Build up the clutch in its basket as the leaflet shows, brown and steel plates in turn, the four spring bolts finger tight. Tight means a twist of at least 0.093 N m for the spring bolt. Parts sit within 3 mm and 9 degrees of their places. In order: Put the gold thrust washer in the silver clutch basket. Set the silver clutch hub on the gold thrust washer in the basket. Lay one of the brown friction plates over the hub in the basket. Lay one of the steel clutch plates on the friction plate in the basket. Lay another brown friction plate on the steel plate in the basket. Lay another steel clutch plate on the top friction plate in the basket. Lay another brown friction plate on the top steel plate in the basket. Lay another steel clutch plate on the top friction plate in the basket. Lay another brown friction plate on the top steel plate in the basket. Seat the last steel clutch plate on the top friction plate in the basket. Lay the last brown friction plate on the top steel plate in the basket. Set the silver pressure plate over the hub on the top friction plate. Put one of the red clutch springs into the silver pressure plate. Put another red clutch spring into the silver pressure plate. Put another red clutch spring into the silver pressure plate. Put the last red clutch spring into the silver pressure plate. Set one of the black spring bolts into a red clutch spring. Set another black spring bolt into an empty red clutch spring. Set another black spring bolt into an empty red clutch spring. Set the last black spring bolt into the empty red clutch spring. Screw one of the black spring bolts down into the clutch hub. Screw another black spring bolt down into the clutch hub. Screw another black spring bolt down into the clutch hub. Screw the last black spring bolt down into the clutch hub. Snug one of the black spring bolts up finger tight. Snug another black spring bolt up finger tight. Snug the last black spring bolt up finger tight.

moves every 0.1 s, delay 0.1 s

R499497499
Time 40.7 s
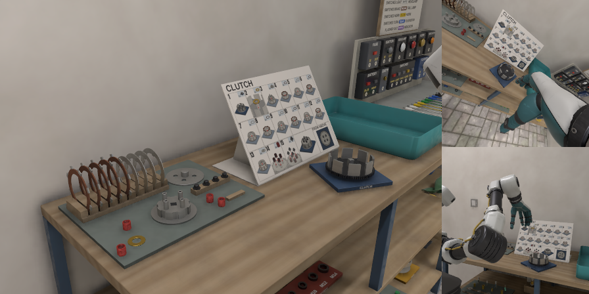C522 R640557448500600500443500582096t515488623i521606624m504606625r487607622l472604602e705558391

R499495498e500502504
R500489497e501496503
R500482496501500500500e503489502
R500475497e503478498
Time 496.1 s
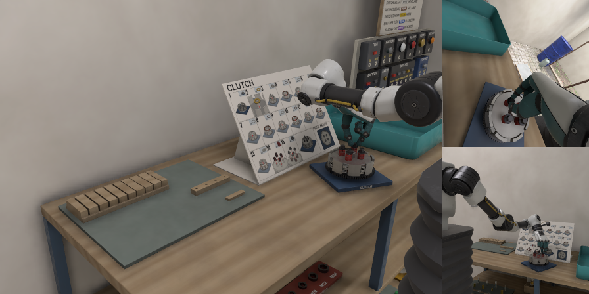C522 R601609513500600500600500498001t515535624i517556625m506545563r490543556l478542551e608557439

R500497498500497500500t501506498i501494498
R499496498500491500500t499500500i500501500
R500496499500477500500t499497500i499502500
R500496499500462500500t499495500i499504500
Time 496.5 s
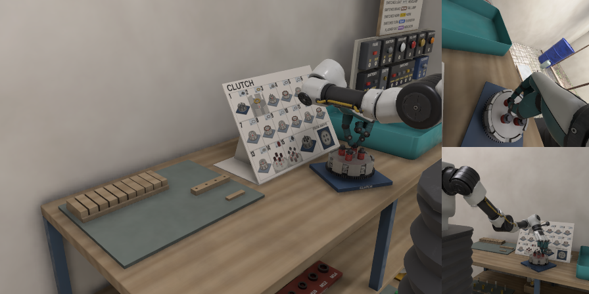C522 R601609513500600500600500504002t515534624i517558626m506545563r490543556l478542551e608559438

R501497499500451500500
R500498499500447500500t500499500
R501498499501446500500i500502500m500500501
R500499499501445500500t501500500i500502500m500500502r500499502l500500503
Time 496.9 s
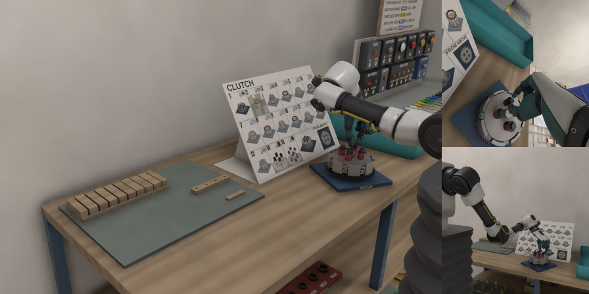C522 R601608513500600499580500561008t514530624i516561626m506545563r490543556l478542551e619572428

R500499500500445500500m500499507r500498506l500499504
R499498500500446500500i499501500m500499504r500499504
R500498499500445501500i499501500m500499507r500497504l501497504
R500498499500445501500m500500505r500498504l501498503
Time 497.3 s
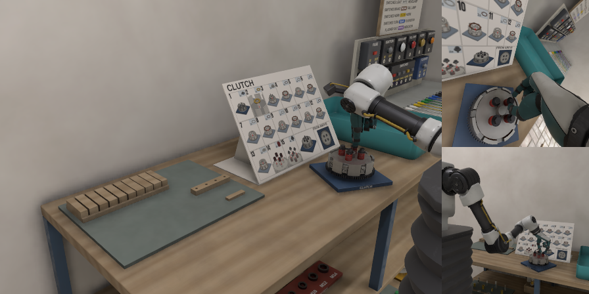C522 R601608513501600500516500599009t515530624i516564626m507544568r490541560l478541555e637579422

R500498499499444501500m500500505l501499503
R499498499499445501500
R499498499499447501500t500499501r500501502l500500502
R499498500499449501500
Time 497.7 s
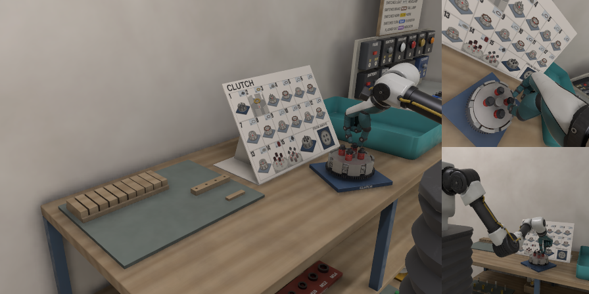C522 R601608513501600500442501581009t515530624i515564626m507543574r490539564l479539558e657575427

R499498500499450501500
R499499500499449501500
R499499500499451501500
R500499500499454501500
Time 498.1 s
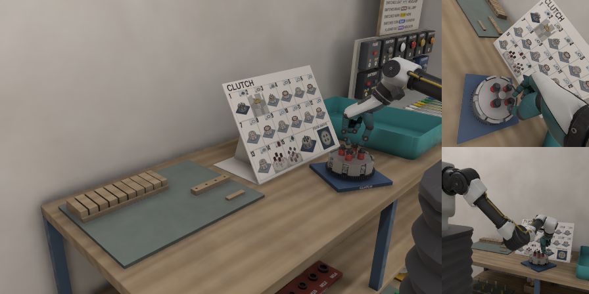C522 R601609513502600500403501524010t515529625i515564626m507543574r490540566l478539560e659566438

R499499498499461501500
R499498497499476501500
R500497498500491500500
hold
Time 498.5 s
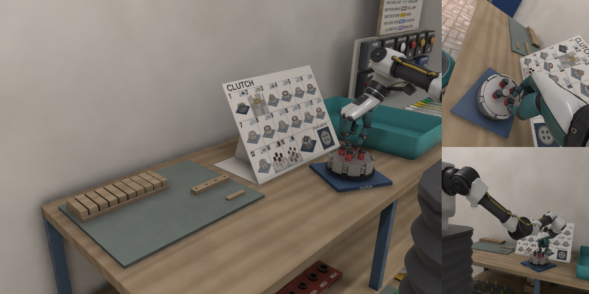C522 R600609513500600500404500472010t515529625i515564626m507543574r490540566l478539560e646558447

hold
R500498498
hold
Rt500503500i500498500
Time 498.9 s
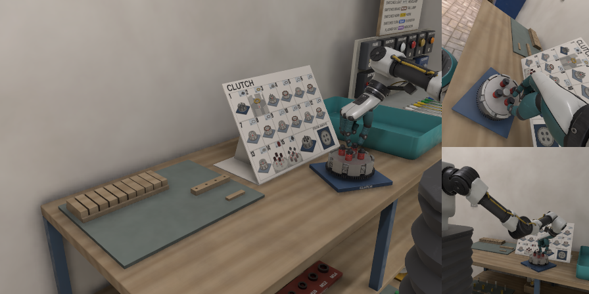C522 R601609513500600500404500471010t515529625i515564626m507543574r490540566l478539560e645558448

R500499498500503500500t500506500i501494500
R501499498500509500500t500506500
R502499498500509500500t500501500i501494500
R501498498500505500500t500500499i500494500
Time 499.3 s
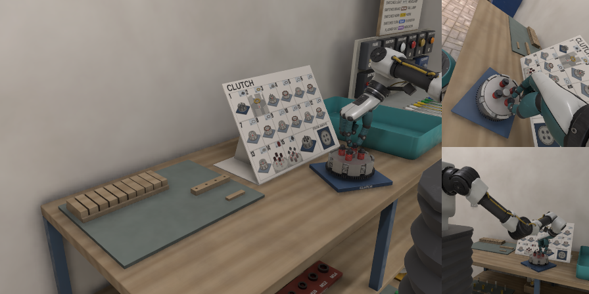C522 R601609513501600500403500476004t515533625i516560626m507543574r490540566l478539560e647559447

R500499499500509500500
R501499499500519500500t501508498i501494497l500500499
R502499499501532500500t501514496i502490495m500500497r500500497l501500497
R502498498501541500500t502518495i503487494
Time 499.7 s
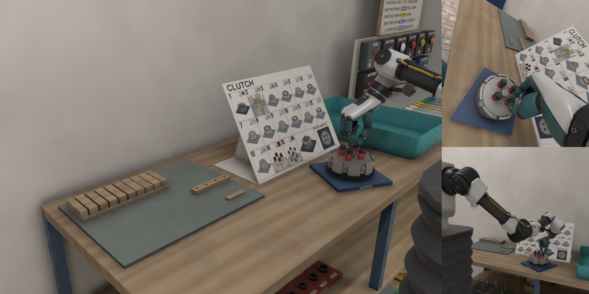C522 R601609513500600499400500491002t515533624i516556626m507543574r490540566l478539560e652561444

R501498498500547500500t502515496m500500497r500500497l501501497
R500498499500549500500i502486495m500500497r500500497l501501497
R500499499501550500500m500500497
R500499499501552500500t504513496m500500497r500500497l500500498
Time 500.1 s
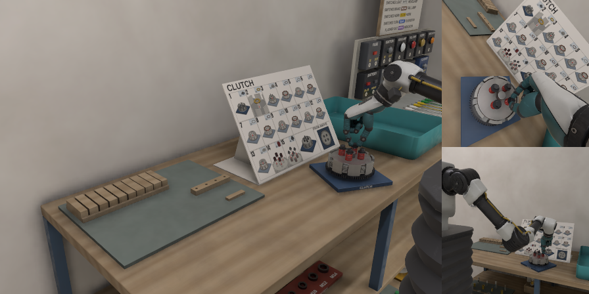C522 R601609513500600499410501543000t514536624i517558626m507544571r490540562l479539556e661569434

R500499499501555500500
R500499499500557499500m500500497r500501497l500500498
R500499499500556499500
R500499499500557499500m500500497l500501498
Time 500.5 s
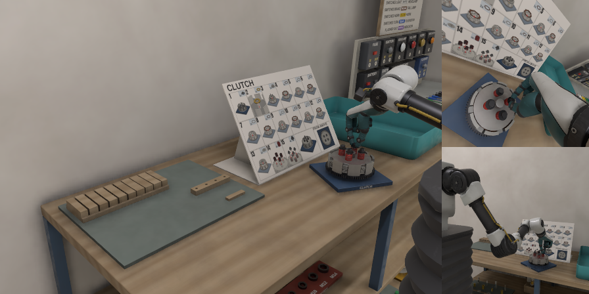C522 R601609513499600500471500596000t515536624i517558626m507544567r490540559l479540553e651578423

R500499498500557499500r499501498
R500499498500557499500
R501499498500556499500t502514495m500501498r500501499l500501499
R501499498500556499500
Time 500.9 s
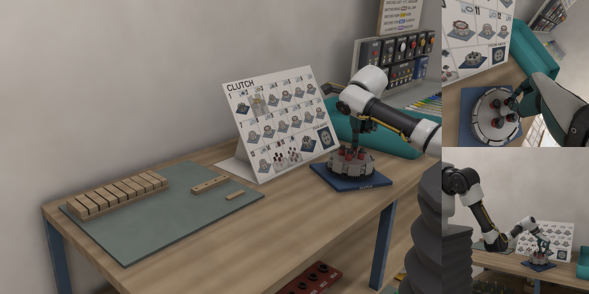C522 R601609513499600500548500588000t515536624i517557625m507544564r490541556l478541551e629578422

R500499498499555499500r500502499
R500499498499553500500
R500498498500551500500
R501498497500536499500
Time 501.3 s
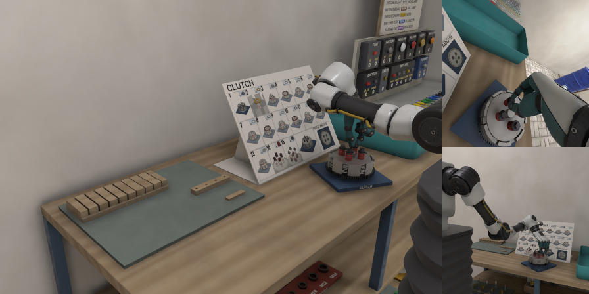C522 R601609513500600500595500530000t515535624i517557625m507545562r490543556l478542551e613566433

R501498497500517499500
hold
hold
R501497498500493500500t502514496i501488496
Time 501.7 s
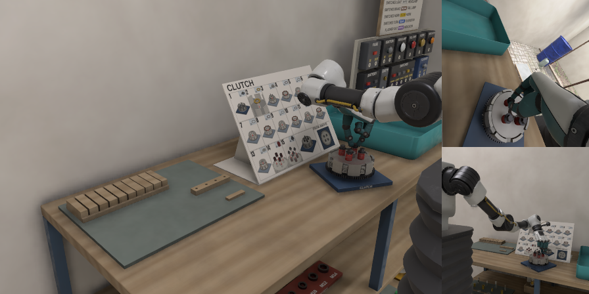C522 R601609513501600500600499498001t515535624i517557625m507545562r490543556l478542551e608557439

R500496499500485500500t501506498i500495498
R500496499500470500500t500499500i500501500
R500497499500456501500t500498500i501503500
R501497499500448501500t499496500i500504500
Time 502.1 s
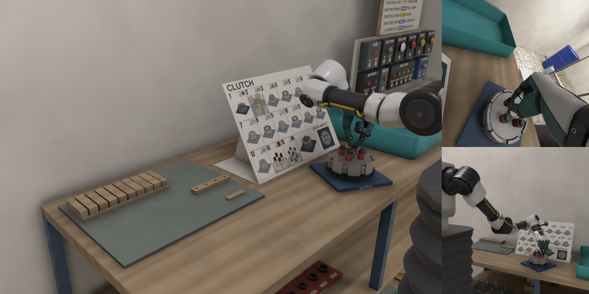C522 R601609513500600500598500518002t516534625i516558625m507545562r490543556l478542551e611563435

R501497499501446500500t499495500i499506500m500500502r500499502l500499501
R500498499501445500500m500499507r500498506l501498506
R499499499500445500500t500499500m500499505r500499504l500499504
R499499500500445500500m499499507r500497504l500499503
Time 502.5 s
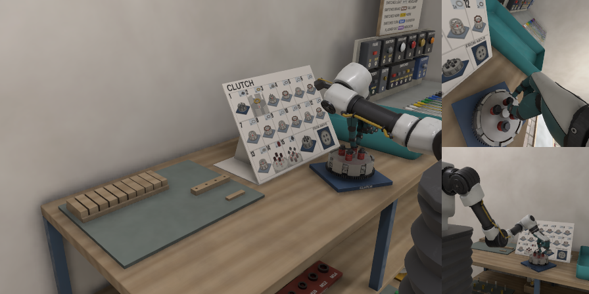C522 R602608513500600500561500579010t515529625i516564626m507544565r490542558l478540553e625576424

R499498500501445500500i500499500m499500505r500498504l500500502
R499498499500444501500m500500505
R499497499500446501500l501500502
R500498499500445501500m500500502r500500502
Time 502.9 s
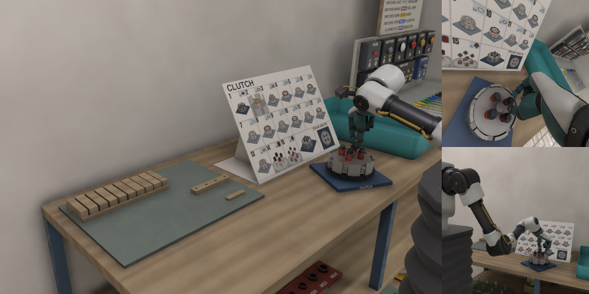C522 R601609513501600500488500599010t515529625i516565626m506543572r490539564l478540557e645579422

R499498499499446501500l500500502
R499498499499446501500r500501501l500500502
R499497500499448501500r500501501
R500498500499450501500
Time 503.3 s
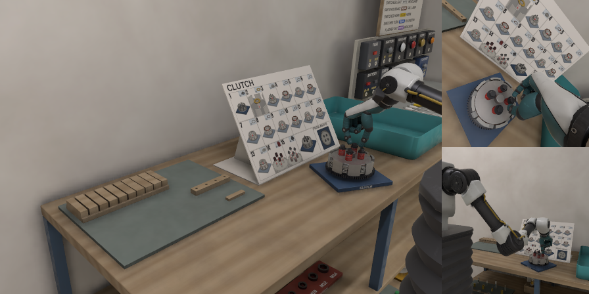C522 R601609513502600500423501564009t515529625i516564626m506543574r490540565l478539559e660571431

R499499499499451501500
R499499499499452501500
R499499499499456501500
R499498498499467501500
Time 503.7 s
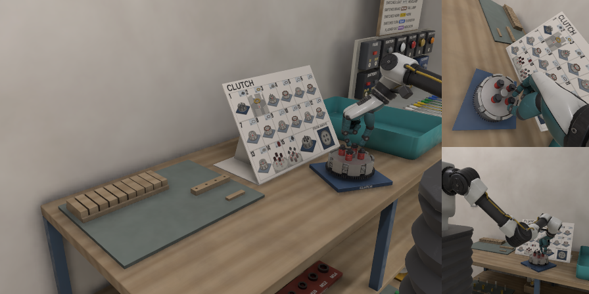C522 R601609513501600500400501501009t515529625i516564626m506543574r490540566l478539560e655563442

R499498497499483501500
R501498498500495500500
R501498498
hold
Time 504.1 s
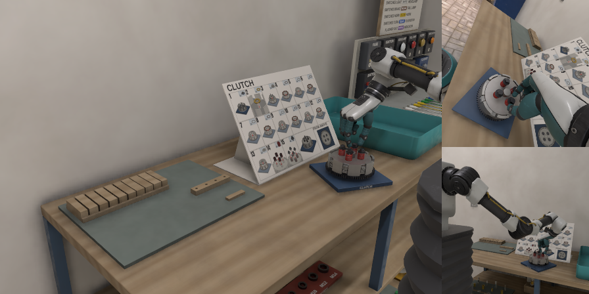C522 R601609513500600499404500471009t515529625i516564626m506543574r490540566l478539560e646558447

hold
hold
R499498499500507500500t500506500i500494500
R499498499500512500500
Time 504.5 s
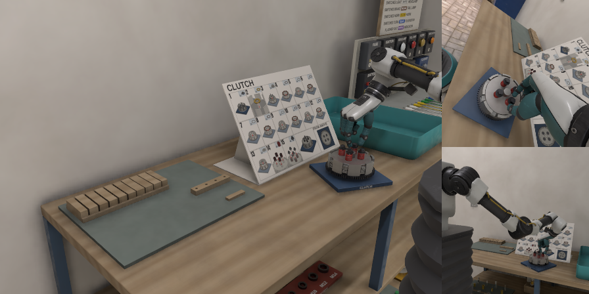C522 R601609513500600500404500471009t515529625i516564626m506543574r490540566l478539560e646558447

R500498498500510500500t500506500i501494500
R500498498500506500500t500502500i501493500
R500499499500513500500t500501499
R500499499500524500500t500507498i500495498
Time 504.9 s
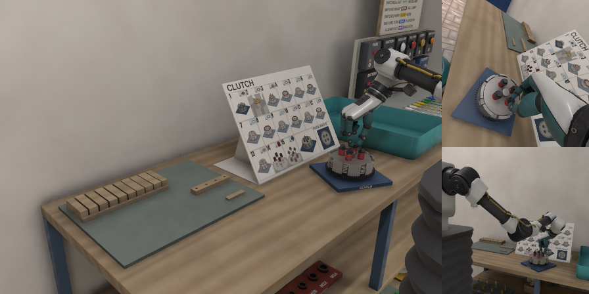C522 R601609513500600499401500483002t515533625i516558626m506543574r490540566l478539560e650560445

R501499499501536500500t501513496i501491496m500500498r500500498l501500498
R502499499501544499500t502518494i502487494m500500497r500500497
R501498499501548500500t503517494m500500497l501500497
R500498499501549500500t503516495i503485494m500500497r500500497
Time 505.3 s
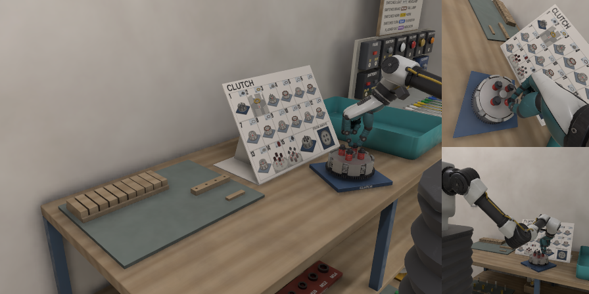C522 R601609513501600499404501527000t514535624i516557626m506543573r490540564l479540558e659566438

R500498499501550500500m500500497r500500497l500500498
R500498499500552500500m500500497r500500497l500500498
R500498499500555500500
R500498499500556499500m500500497r500500497l500501498
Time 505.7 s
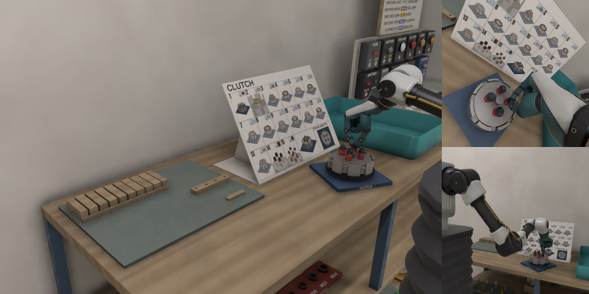C522 R601609513500600500444500583000t514536624i517557626m506543569r490540561l479540555e657575427

R500498499500556499500
R500499498500556499500m500500497r500501497l500501498
R500499498500557499500
R500498498500557499500t504516495m500501497l500501498
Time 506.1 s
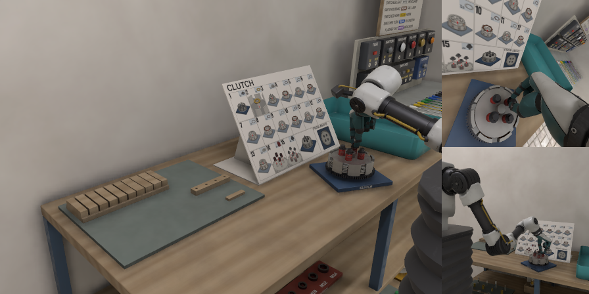C522 R601609513499600500518500598000t514535624i517557626m506544566r490540558l479541553e638579421

R500498498499556499500r499501499
R500498498499556499500
R499498498500555499500
R499498498500552499500t504516495r500502499
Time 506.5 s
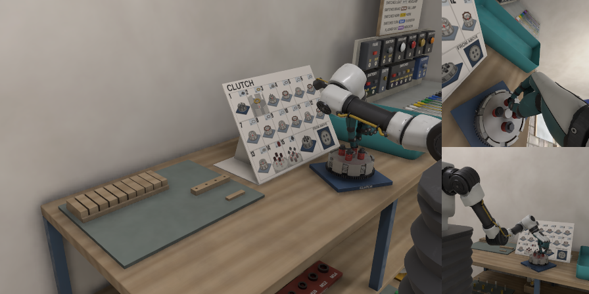C522 R601609513499600500583501556000t514535625i517556626m506545563r490541556l478542551e619572428

R500498498500545500500
R500498498499528500500
hold
hold
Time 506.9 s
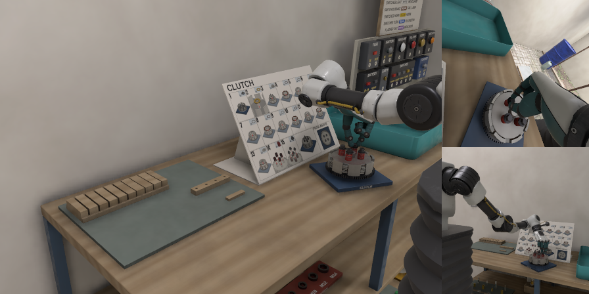C522 R601609513500600501600500500000t514535625i517557626m506545563r490543556l478542551e608557439

R500497498t505515495i501486495
R500496498500494500500t502507498i500493498
R500495498500486500500t499500500i501500500
R500496499500471500500t499498500i501502500
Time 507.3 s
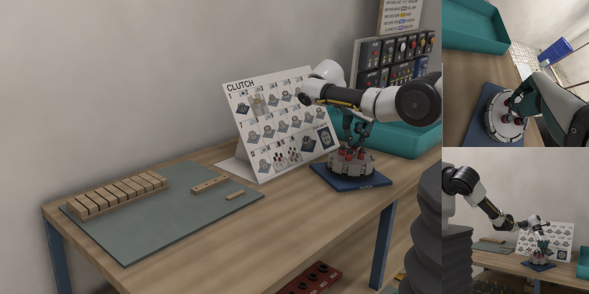C522 R601609513500600500600500501001t515535625i516557626m506545563r490543556l478542551e608558439

R501496499500457501500t499496500i500504500
R501498498500449500500t500494499i499506499m500500502r500498502l500499502
R501498499501446500500i498505499m500500504r500499504l500499503
R500499500501446500500t501498500m500497506r500497504l501497504
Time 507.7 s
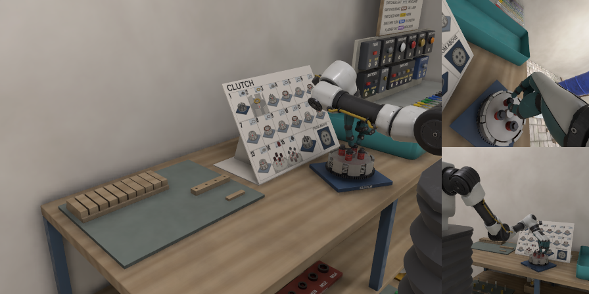C522 R601608513500600500586500552007t514531625i517562626m506545563r490543556l478541551e617571429

R500499500500446500500i499501500m500499507r500499506l501499505
R499499499500446500500r500499503
R499498499500445500500i500499500m500501504r500500502l500500503
R500498499500445501500r500500502
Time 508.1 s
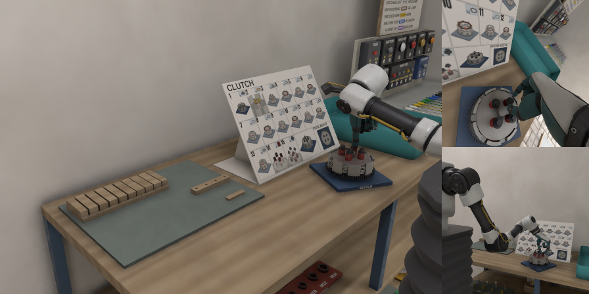C522 R601608513501600500526500597010t515529625i515565625m506543571r490540563l479539557e635579422

R500498499500445501500m500500502l500500502
R499499499499446501500r500500502
R498498499499446501500r500500502
R499498500499447501500
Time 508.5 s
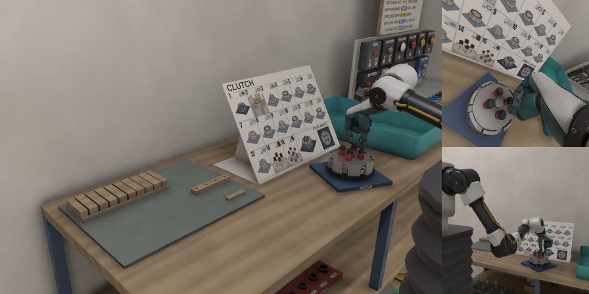C522 R601609513501600500452500588010t515529625i515565625m506543573r490540565l478539559e655576426

R499498500499449501500
R500498500499450501500
R499498499499450501500
R500499499499452501500
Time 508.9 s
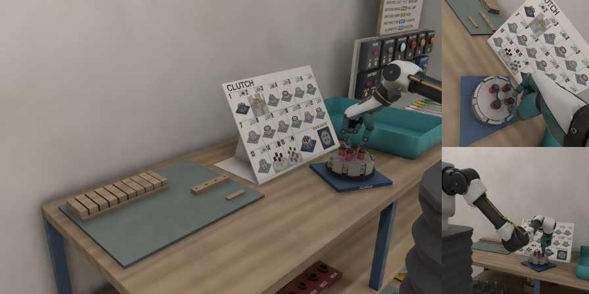C522 R601609513501600500406501533010t515529625i515564625m506543574r490540566l478539560e660567436

R499499499499455501500
R499499499499467501500
R499498498499483500500
hold
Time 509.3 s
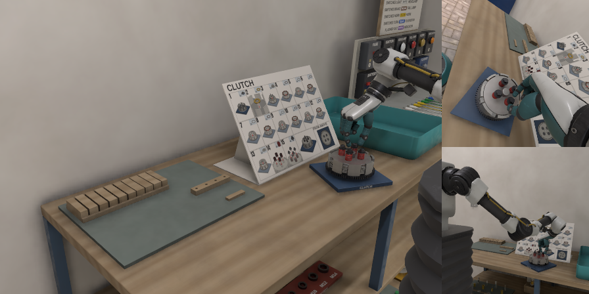C522 R601609513500600500403500475010t515529625i515564625m506543574r490540566l478539560e647559447

hold
hold
R500498498
hold
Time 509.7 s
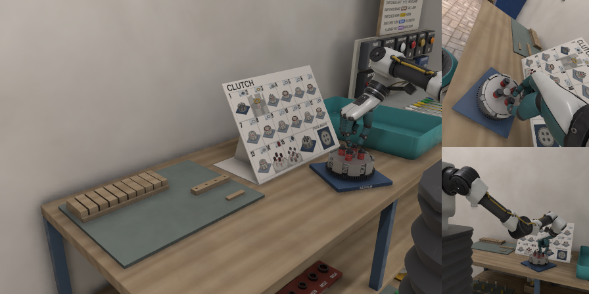C522 R601609513500600500405500470010t515529625i515564625m506543574r490540566l478539560e645558448

R499498498500502500500t500506500i500496500
R500499498500508500500
R501499499501514500500t500506500i501495500
R501499498501511500500t500500499i501495500
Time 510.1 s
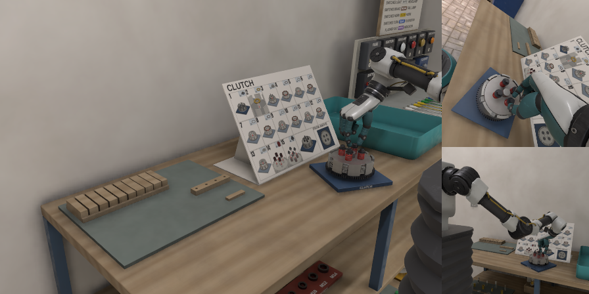C522 R601609513501600499403500475005t515532625i515562625m506543574r490540566l478539560e647559447

R500499498500507500500
R499499499500512500500t500501500i500498500
R500499499500523500500t500507499i500495498r500500499
R501499499500535500500t501513497i501491497m500500497r500500497l500500497
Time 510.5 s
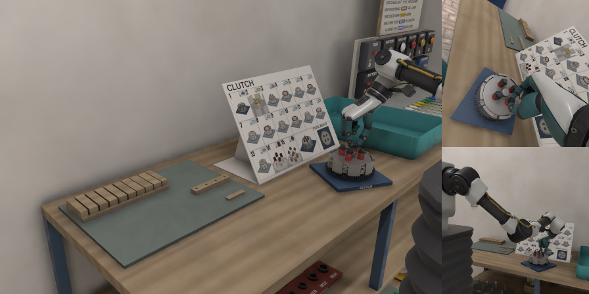C522 R601609513501600500400501490003t515532624i516558626m506543574r490540566l478539560e651561444

R501499499500544500500t502516495i502487495l501500497
R501499499501548500500m500500497r500500497
R500499498501548500500m500500497r500500497l501501498
R500499498501550500500m500500497l501500498
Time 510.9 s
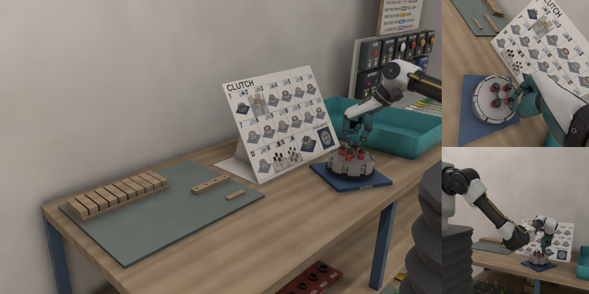C522 R601609513501600499410501544000t514535624i516557625m507543571r490540563l479539557e661568435

R500499499501554500500m500500497r500500497l500500498
R500499499500556500500m500500497l500500498
R500499499500556499500m500500497r500501497l500500498
R500499499500556499500
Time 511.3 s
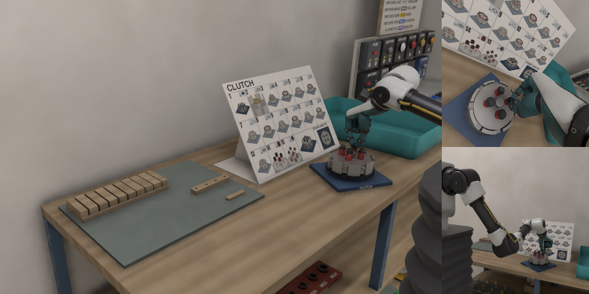C522 R601609513499600499462500592000t515536624i516557625m507544567r490540560l479540554e653577424

R500499498500557499500m500500497r500501498l500501498
R500499498500557499500
R500499498500556498500
R500498498500556498500m500501499r499501499l500501499
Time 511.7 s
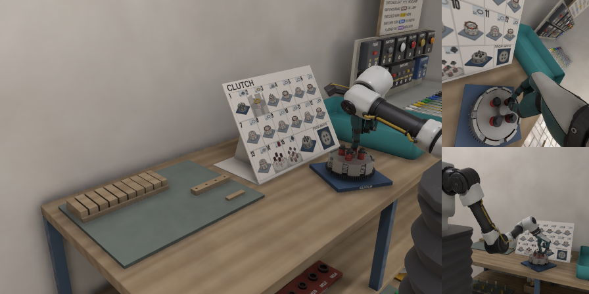C522 R601609513498600500529501596000t515535624i516557625m507544564r490541557l479541552e632579422

R500498498500557499500
R500498498500555499500
R500498498500552499500
R500498498500545500500
